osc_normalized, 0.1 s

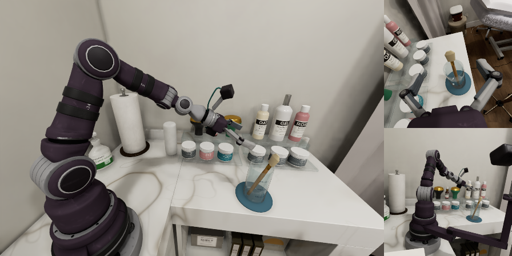R 375 -107 237, 69 -58 -44, -64 -77 0, 92. Camera 57 -268 418, 56 71 -44, 78 -62 0

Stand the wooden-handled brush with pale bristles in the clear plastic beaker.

done
